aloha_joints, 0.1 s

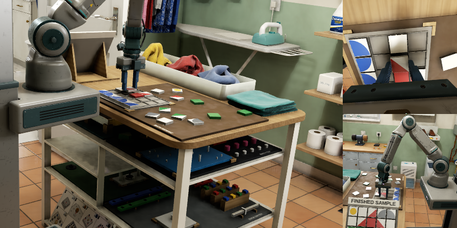R joints 23 41 39 121 -47 34 -34, 483 66 47, 0 0 -100, 99 -12 0, 41. Torso joints 529. Base. Camera -800 -1265 523, 72 62 -30, 67 -74 8
[0.395, 0.720, 0.674, 2.105, -0.815, 0.600, -0.587, 0.37, 0.529, 0.000, 0.000, 0.000]

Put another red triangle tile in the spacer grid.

[0.378, 0.738, 0.651, 2.100, -0.833, 0.583, -0.572, 0.33, 0.529, 0.000, 0.000, 0.000]
